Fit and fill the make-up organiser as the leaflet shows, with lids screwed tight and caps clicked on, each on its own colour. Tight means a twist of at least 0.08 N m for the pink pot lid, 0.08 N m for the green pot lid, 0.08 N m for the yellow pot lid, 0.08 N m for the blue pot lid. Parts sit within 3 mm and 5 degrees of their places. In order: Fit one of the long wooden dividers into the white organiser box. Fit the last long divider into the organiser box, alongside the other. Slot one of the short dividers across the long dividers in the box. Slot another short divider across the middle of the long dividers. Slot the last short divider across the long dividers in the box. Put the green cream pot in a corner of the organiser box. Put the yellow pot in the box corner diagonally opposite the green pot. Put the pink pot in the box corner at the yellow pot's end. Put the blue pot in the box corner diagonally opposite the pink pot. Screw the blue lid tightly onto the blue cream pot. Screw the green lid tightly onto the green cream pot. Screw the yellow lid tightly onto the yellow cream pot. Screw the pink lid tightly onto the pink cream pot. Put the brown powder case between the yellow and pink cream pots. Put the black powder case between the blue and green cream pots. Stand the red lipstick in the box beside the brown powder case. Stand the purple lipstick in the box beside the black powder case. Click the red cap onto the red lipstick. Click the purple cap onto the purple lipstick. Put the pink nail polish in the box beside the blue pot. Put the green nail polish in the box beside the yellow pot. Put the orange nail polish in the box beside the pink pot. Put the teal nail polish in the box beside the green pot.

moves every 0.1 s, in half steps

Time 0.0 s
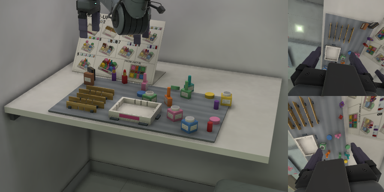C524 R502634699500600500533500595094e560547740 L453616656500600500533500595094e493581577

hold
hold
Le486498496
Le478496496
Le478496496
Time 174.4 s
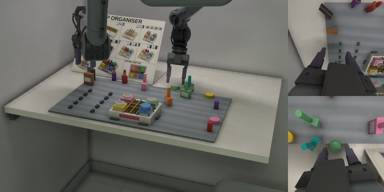C524 R541685707491596472401496516057e580568682 L443662696500600499587500451066e464613608

hold
hold
hold
hold
R500504500
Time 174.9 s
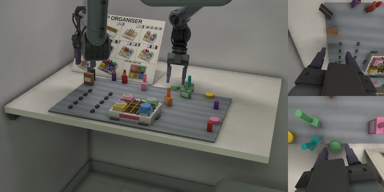C524 R541685707491595471401496516057e580569682 L443662696500600500587500451066e464613608

R499506498
R499510496
R501510496
R501512496
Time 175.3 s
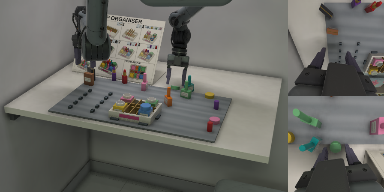C524 R541687706491595471401496516057e579570681 L443662696500600499587500451066e464613608

R499512496
R499510496
R499508496
R499508498
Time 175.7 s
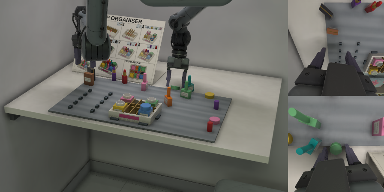C524 R541689706491595471401496516057e578572680 L443662696500600499587500451066e464613608

R499508498
R499506498
hold
hold
R502500499500500500492
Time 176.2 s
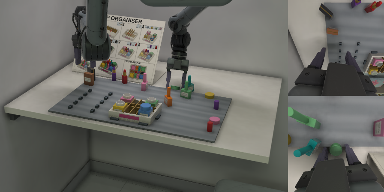C524 R541690705491595471401496516057e577572679 L443662696500600500587500451066e464613608

hold
hold
hold
hold
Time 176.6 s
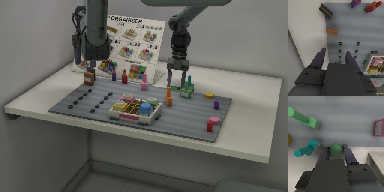C524 R541690705491595471401496516049e577572679 L443662696500600500587500451066e464613608

R500500500500500500492
hold
R500500500500500500492
hold
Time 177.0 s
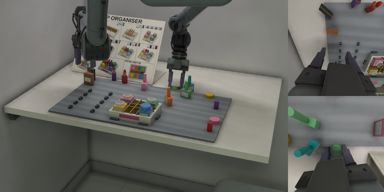C524 R541690705491595471401496516040e577572679 L443662696500600500587500451066e464613608

R500500500500500500492
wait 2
R501488502
R502474506
R503454510502498499500
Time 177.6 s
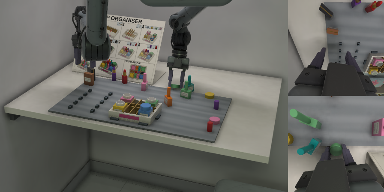C524 R541688706491595471401496516040e579570681 L443662695500600499587500451066e464613608

R501440510502494501500
R496434499503484503500
R492436484504474507500
R487448473506468509500
